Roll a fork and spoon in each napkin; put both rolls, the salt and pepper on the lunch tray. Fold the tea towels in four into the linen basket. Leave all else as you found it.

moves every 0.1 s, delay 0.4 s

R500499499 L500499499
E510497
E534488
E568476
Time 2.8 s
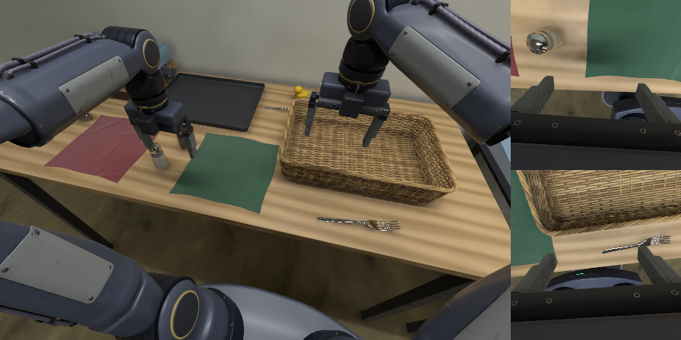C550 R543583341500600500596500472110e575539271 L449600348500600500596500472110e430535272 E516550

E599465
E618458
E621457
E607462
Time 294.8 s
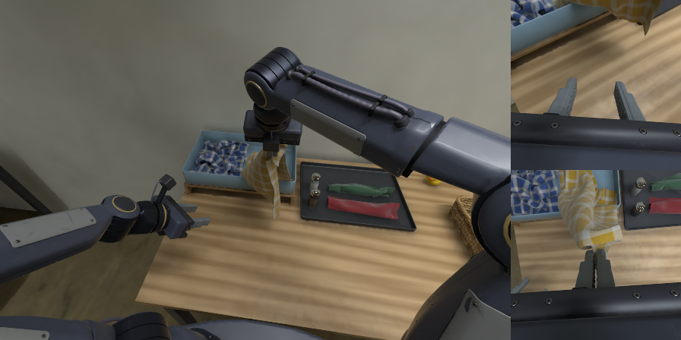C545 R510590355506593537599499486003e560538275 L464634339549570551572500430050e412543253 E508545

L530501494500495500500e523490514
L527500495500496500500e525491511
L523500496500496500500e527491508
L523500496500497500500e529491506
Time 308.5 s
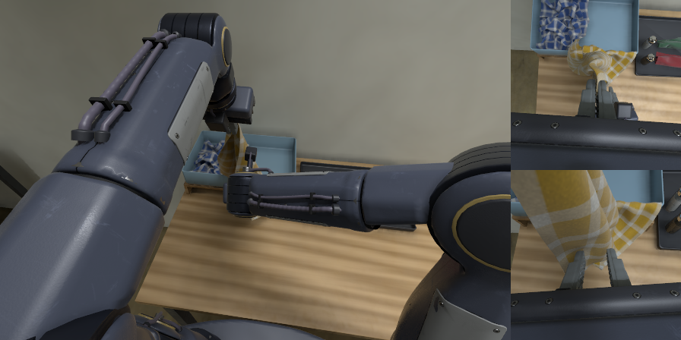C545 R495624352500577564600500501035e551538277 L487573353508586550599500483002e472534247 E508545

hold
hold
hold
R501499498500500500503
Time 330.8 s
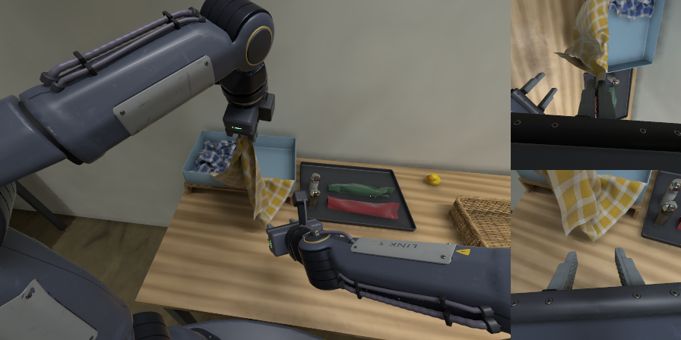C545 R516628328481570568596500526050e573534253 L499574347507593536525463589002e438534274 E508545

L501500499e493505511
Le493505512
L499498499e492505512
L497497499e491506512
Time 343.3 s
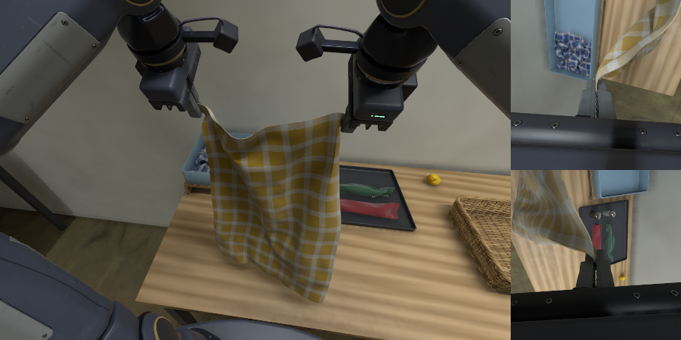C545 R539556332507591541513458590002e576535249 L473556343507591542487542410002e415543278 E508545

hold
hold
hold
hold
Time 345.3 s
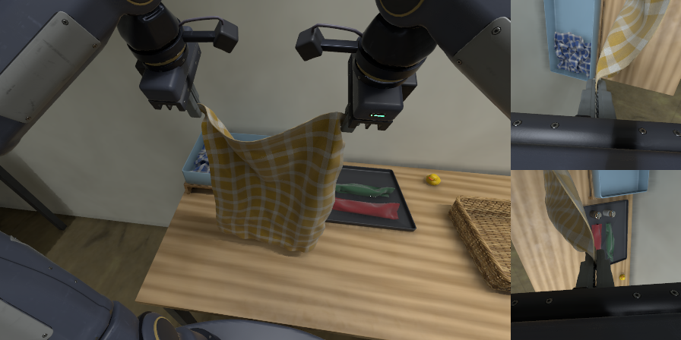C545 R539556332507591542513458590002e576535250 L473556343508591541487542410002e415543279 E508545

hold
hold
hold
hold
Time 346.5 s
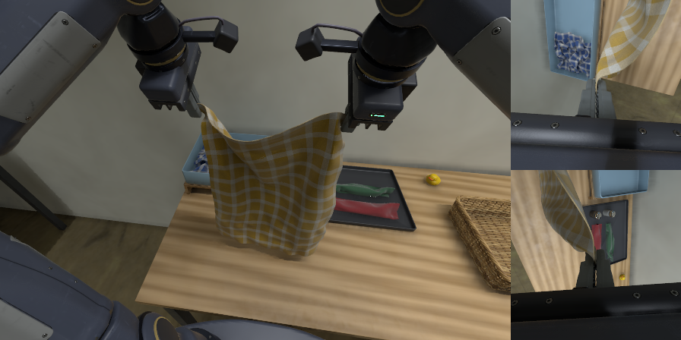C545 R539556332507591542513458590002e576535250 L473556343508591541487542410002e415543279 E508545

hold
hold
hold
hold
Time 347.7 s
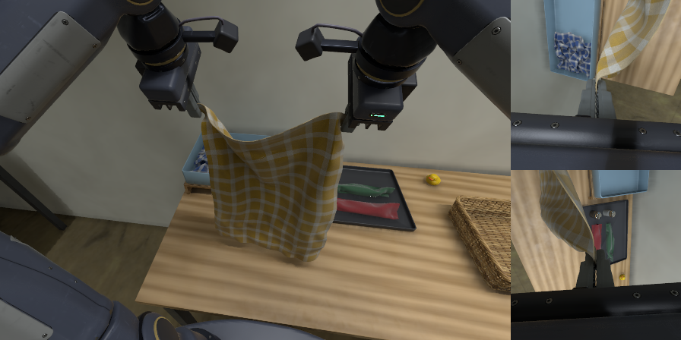C545 R539556332507591542513458590002e576535250 L473556343508591541487542410002e415543279 E508545

hold
hold
hold
hold
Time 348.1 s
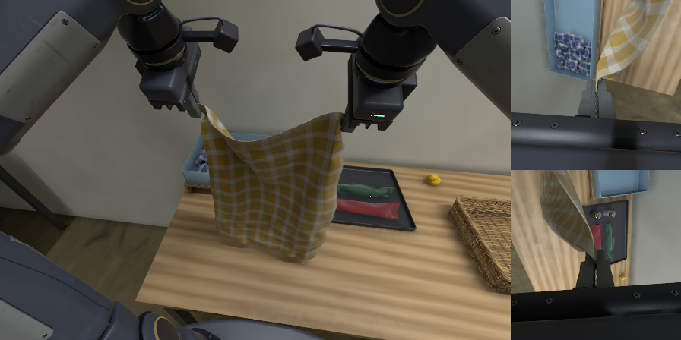C545 R539556332507591542513458590002e576535250 L473556343508591541487542410002e415543279 E508545

hold
hold
hold
hold
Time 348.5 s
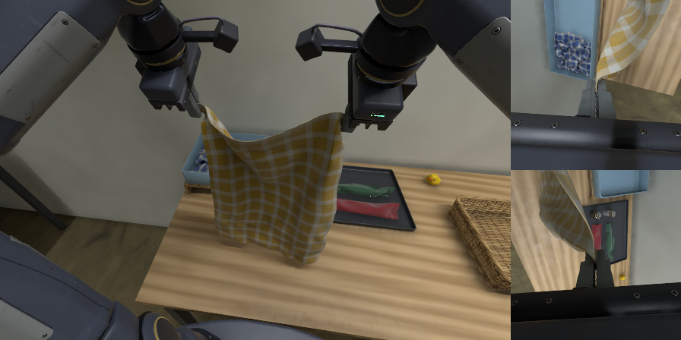C545 R539556332507591542513458590002e576535250 L473556343508591541487542410002e415543279 E508545

B498500500
B489500500
B475500500
R500498495501499500500 B460500500
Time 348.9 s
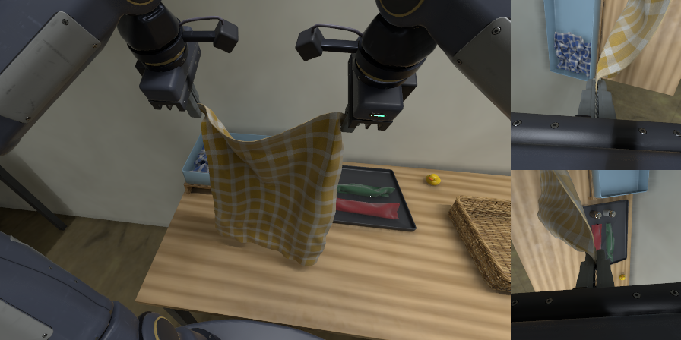C545 R539556332507591542513458590002e576535250 L473556343508591541487542410002e415543279 E508545

B449500500
B445500500
R500500501 B444500500
B449500500
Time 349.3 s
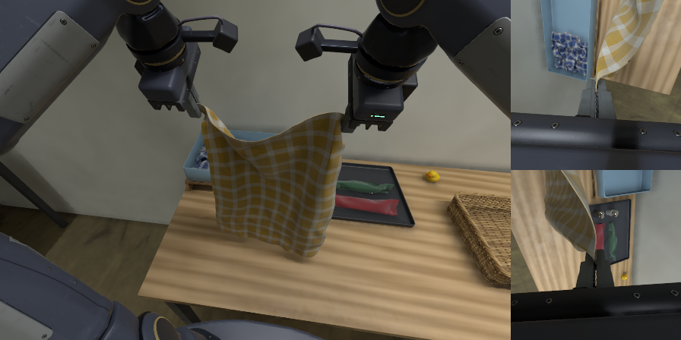C545 R539556331507591541513458590002e576535250 L473556342508591541487542410002e415543279 E508545

B457500500
B470500500
B485500500
hold
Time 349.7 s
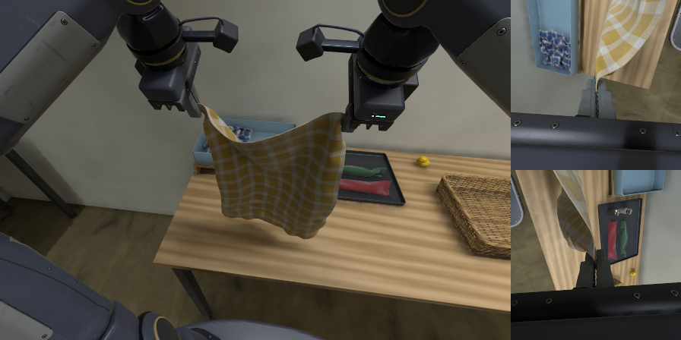C545 R539556332507590542512457590002e576535250 L473556343508591542487542410002e415543279 E508545

hold
hold
hold
hold
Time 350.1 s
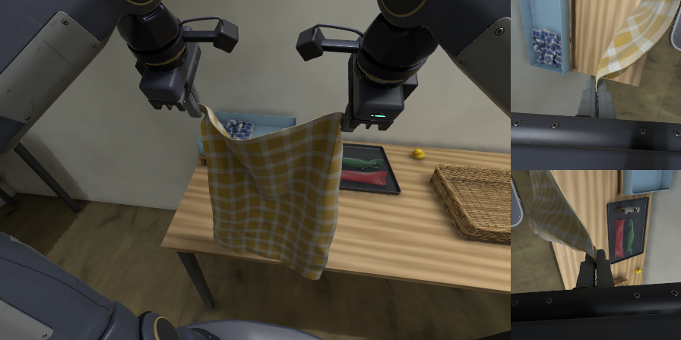C545 R539556332507590542512457590002e577535250 L473556343508591542487542410002e415543279 E508545

hold
hold
hold
hold
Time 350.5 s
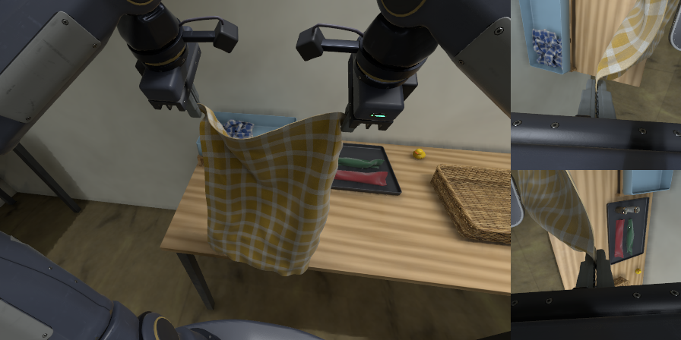C545 R539556332507590542512457590002e576535249 L473556343508591541487542410002e415543279 E508545

hold
hold
hold
hold
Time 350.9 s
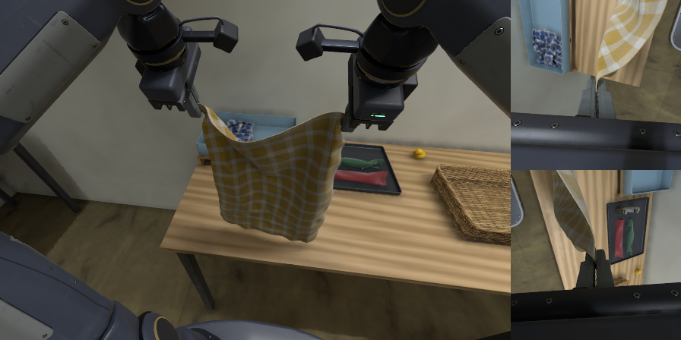C545 R539556332507590542512457590002e576535249 L473556343508591541487542410002e415543278 E508545

hold
hold
hold
hold
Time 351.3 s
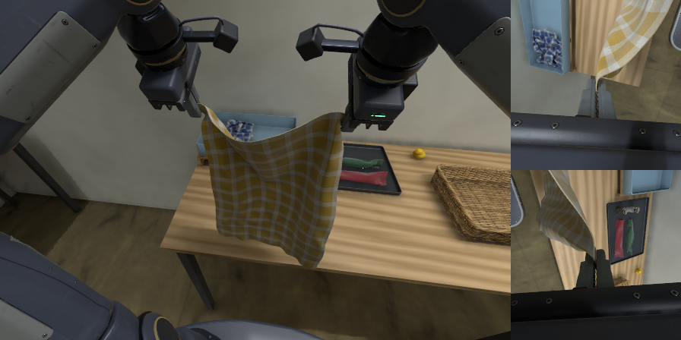C545 R539556332507590542512457590002e576535249 L473556343508591541487542410002e415543279 E508545

hold
hold
hold
hold
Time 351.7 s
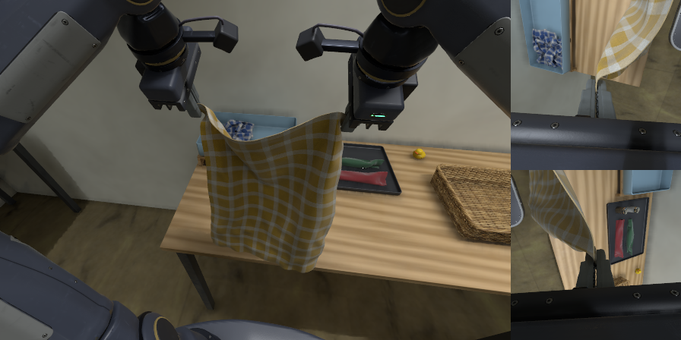C545 R539556332507590542512457590002e576535249 L473556343508591541487542410002e415543279 E508545

hold
hold
hold
hold
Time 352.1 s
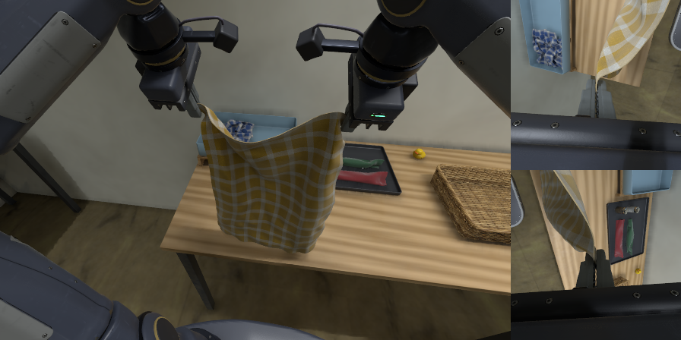C545 R539556332507590542512457590002e576535249 L473556343508591541487542410002e415543279 E508545

hold
hold
hold
hold
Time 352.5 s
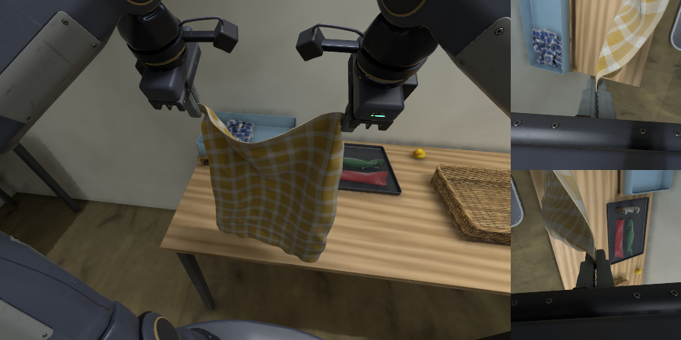C545 R539556332507590542512457590002e576535249 L473556343508591541487542410002e415543278 E508545

hold
hold
hold
hold
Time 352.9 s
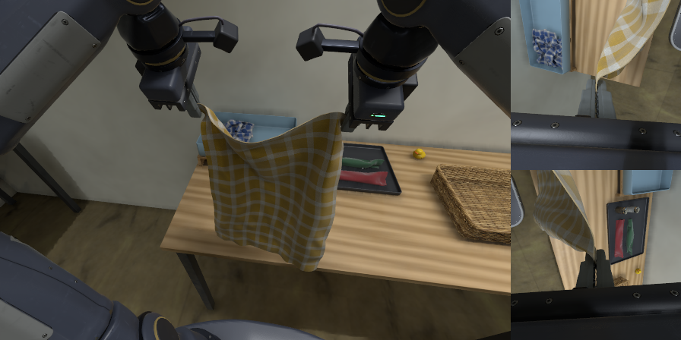C545 R539556332507590542512457590002e576535249 L473556343508591541487542410002e415543279 E508545

hold
hold
hold
hold
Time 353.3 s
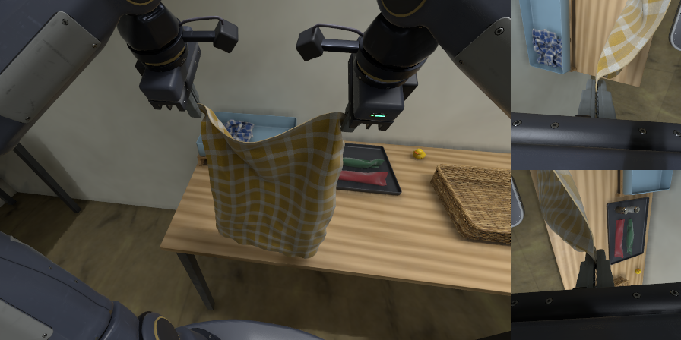C545 R539556332507590542512457590002e576535249 L473556343508591541487542410002e415543279 E508545

hold
hold
hold
hold
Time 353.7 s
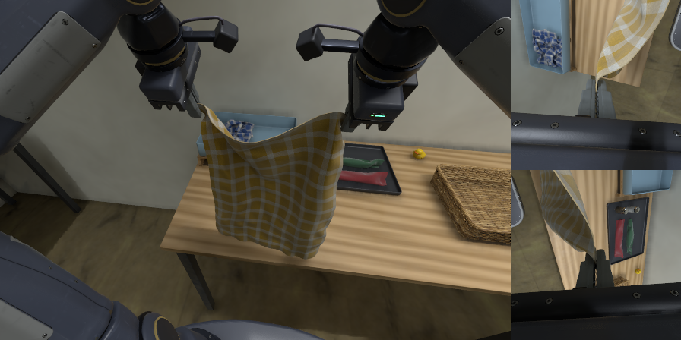C545 R539556332507590542512457590002e576535249 L473556343508591541487542410002e415543279 E508545

hold
hold
hold
hold
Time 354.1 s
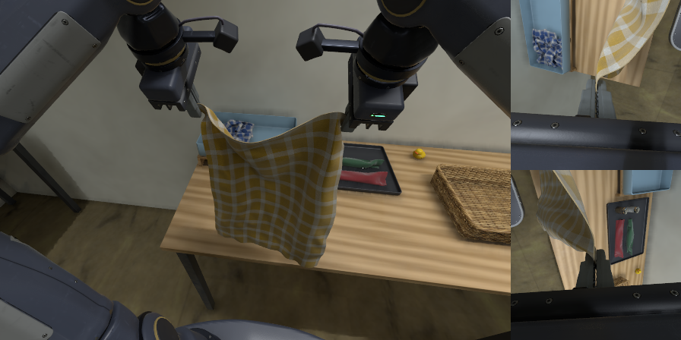C545 R539556332507590542512457590002e576535249 L473556343508591541487542410002e415543279 E508545

hold
hold
hold
hold
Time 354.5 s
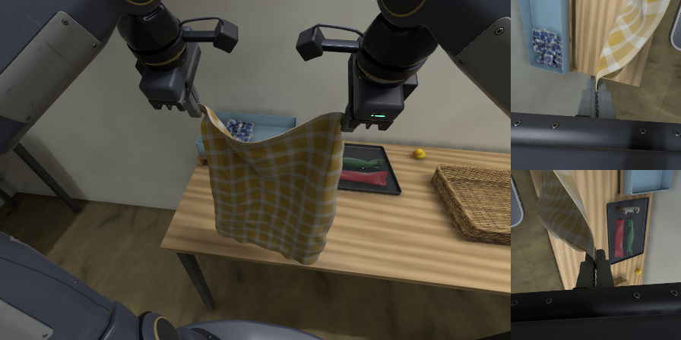C545 R539556332507590542512457590002e576535249 L473556343508591541487542410002e415543279 E508545

hold
hold
hold
hold
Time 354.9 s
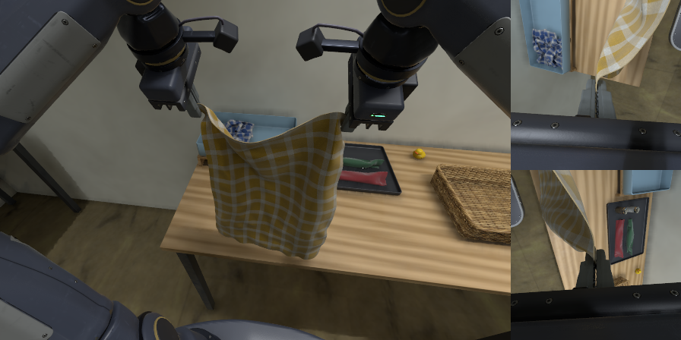C545 R539556332507590542512457590002e576535249 L473556343508591541487542410002e415543279 E508545

hold
hold
hold
hold
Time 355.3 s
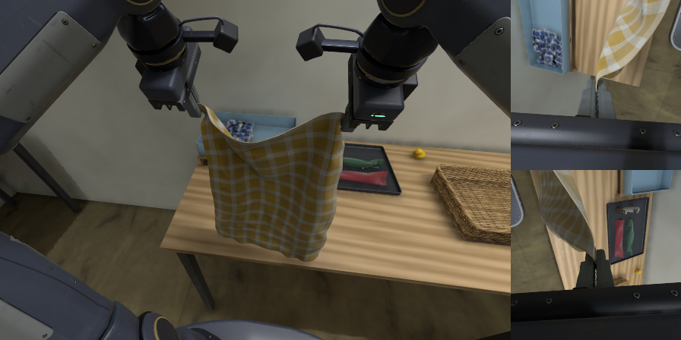C545 R539556332507590542512457590002e576535249 L473556343508591541487542410002e415543279 E508545

hold
hold
hold
hold
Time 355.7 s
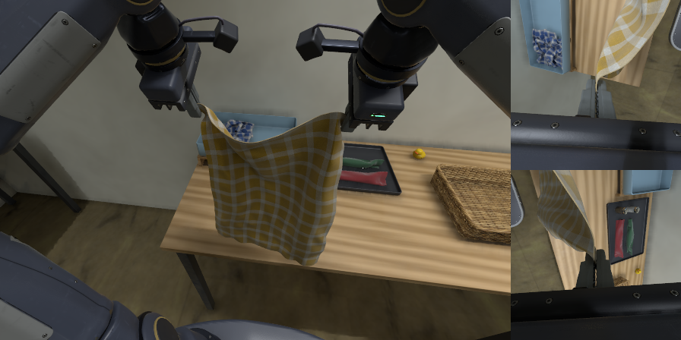C545 R539556332507590542512457590002e576535249 L473556343508591541487542410002e415543279 E508545

hold
hold
hold
hold
hold
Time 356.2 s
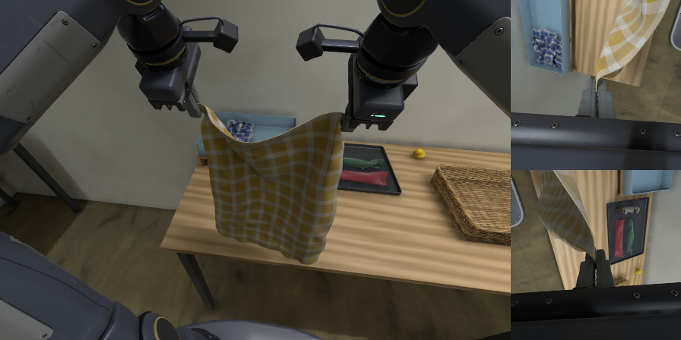C545 R539556332507590542512457590002e576535249 L473556343508591541487542410002e415543279 E508545

hold
hold
hold
hold
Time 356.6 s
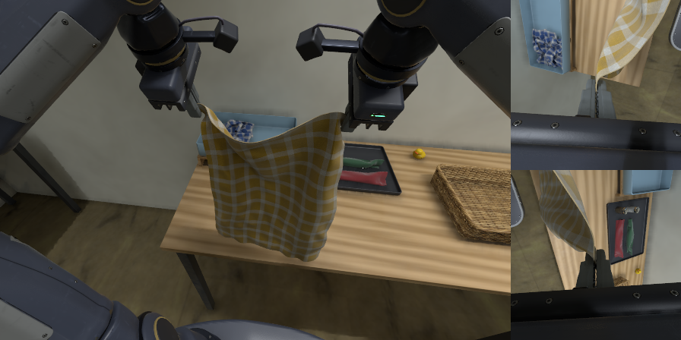C545 R539556332507590542512457590002e576535249 L473556343508591541487542410002e415543279 E508545

hold
hold
hold
hold
hold
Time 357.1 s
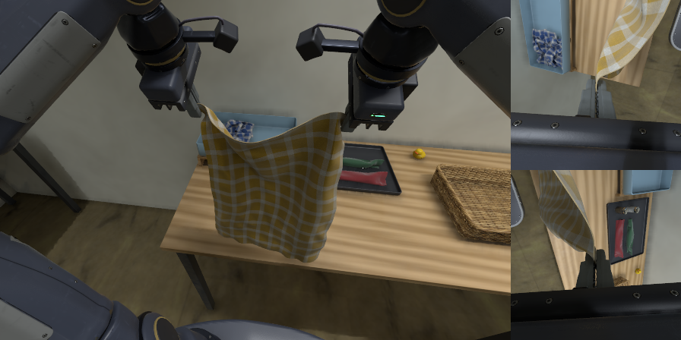C545 R539556332507590542512457590002e576535249 L473556343508591541487542410002e415543279 E508545

hold
R504507498 L498507497
R508515498 L496515496
R510518498 L495518496
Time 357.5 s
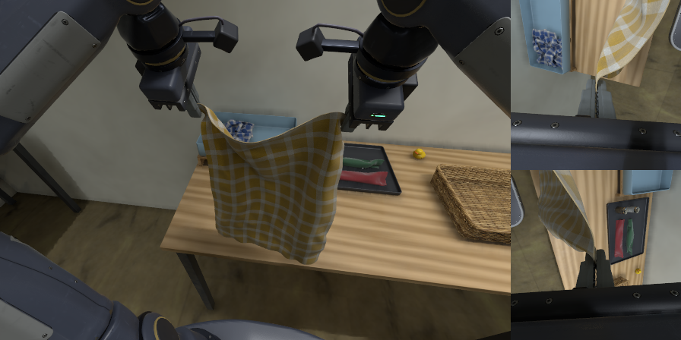C545 R539556332507590542512457590002e576535249 L473556343508591541487542410002e415543279 E508545

R509518499 L495518496
R509518499 L494518497
R509518500 L495517498
R507516505 L498515504
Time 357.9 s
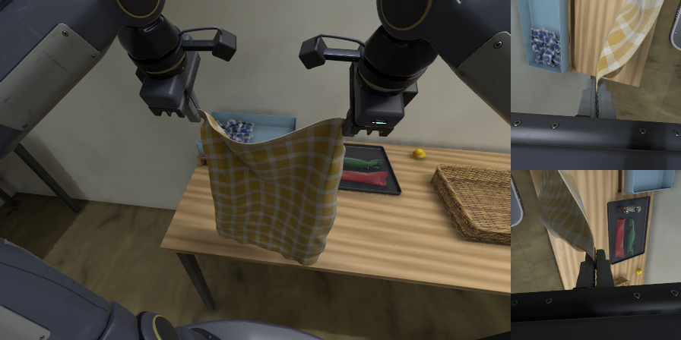C545 R541560332507590542512457590002e578535246 L472560343507591542487542410002e412545277 E508545

R505514511 L501514510
R503512515 L503513514
R503512515 L503512515
R503512514 L503512514
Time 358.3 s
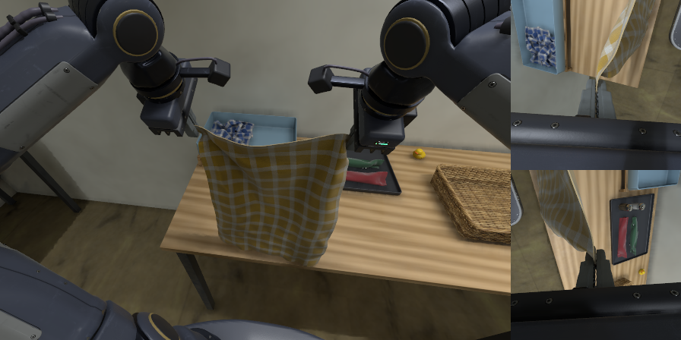C545 R544567332507590542512457590002e580536244 L470567342508591542487542410002e407548278 E508545

R502512513 L503512514501500500500
R502511514 L503512514
R503511515 L503512514
R504512515 L503512514
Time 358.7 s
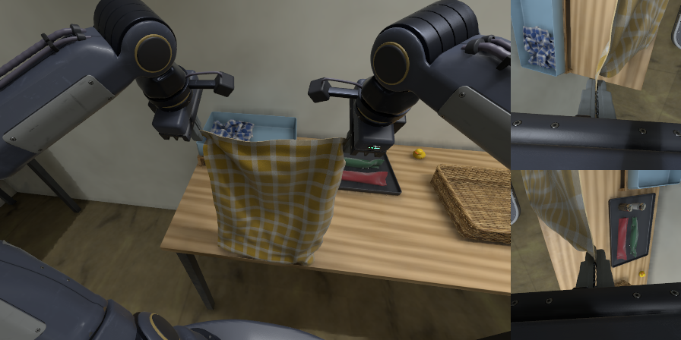C545 R546574339507591542512458590002e579535247 L470574349507591541487542410002e408548281 E508545

R504512515 L503511515
R503512514 L503511515
R503512514 L503511515
R503512514 L503512514
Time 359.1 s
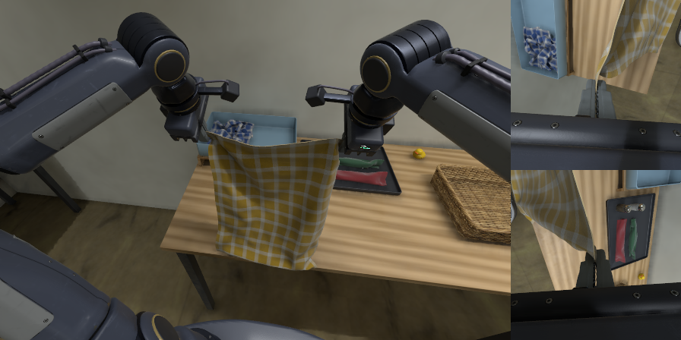C545 R547579346507591542512458590002e577535252 L472580355507591542487542410002e409549285 E508545

R503512515 L502512514
R503512514 L502512515
R503511514 L503511515
R502512514 L503511514e502510517
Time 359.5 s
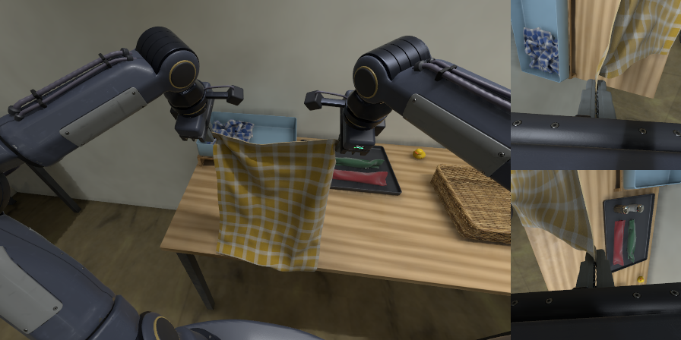C545 R548584352507591542512458590002e576535255 L473584362507591542487542410002e409551290 E508545

R502513515 L503512514e502510517
R503514515 L503514515e502509516
R503515516 L503516515e503509516
R503515516 L503516515
